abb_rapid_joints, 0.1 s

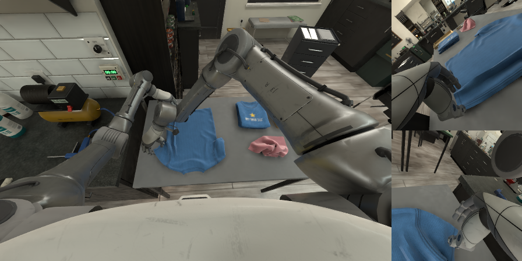R joints 96 6 -129 84 2 19 72, 425 186 50, 1 -2 -100, -53 85 -3, 39, tips 14 23 134, 25 78 135, 6 78 136, -12 79 131. L joints 43 17 -15 68 66 -88 -67, 694 139 51, 0 -7 -100, 0 100 -7, 39, tips 14 -23 134, 25 -78 135, 6 -78 135, -11 -78 131. Torso joints 815. Base. Camera 127 -2 680, 54 -3 -84, -5 -100 0
T_ROB_R: MoveAbsJ [95.6,6.5,-128.9,84.4,2.4,18.7,72.0], vmax, fine, tool0;
T_ROB_R: g_MoveTo 39.4;
T_ROB_R: Set_thumb [14.0,22.8,134.3];
T_ROB_R: Set_index [25.1,78.3,135.4];
T_ROB_R: Set_middle [6.5,78.5,135.5];
T_ROB_R: Set_ring [-11.6,78.8,131.3];
T_ROB_L: MoveAbsJ [42.6,17.4,-14.7,67.6,66.1,-88.4,-66.7], vmax, fine, tool0;
T_ROB_L: g_MoveTo 38.9;
T_ROB_L: Set_thumb [14.0,-22.9,133.8];
T_ROB_L: Set_index [24.9,-78.0,135.1];
T_ROB_L: Set_middle [6.4,-78.0,135.3];
T_ROB_L: Set_ring [-11.1,-78.4,131.4];
Set_torso [815.2];
Set_base [0.0,0.0,0.0];

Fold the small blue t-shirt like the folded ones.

T_ROB_R: MoveAbsJ [95.0,6.1,-129.0,83.9,2.4,18.6,71.8], vmax, fine, tool0;
T_ROB_R: Set_thumb [13.6,22.9,134.3];
T_ROB_R: Set_middle [5.9,78.9,135.5];
T_ROB_L: MoveAbsJ [42.4,17.2,-14.8,67.0,66.0,-87.9,-67.2], vmax, fine, tool0;
T_ROB_L: g_MoveTo 39.1;
T_ROB_L: Set_thumb [14.5,-22.9,133.9];
T_ROB_L: Set_index [25.3,-78.2,134.8];
T_ROB_L: Set_middle [6.3,-78.1,134.8];
T_ROB_L: Set_ring [-11.1,-78.5,131.4];
Set_base [0.1,0.0,0.0];
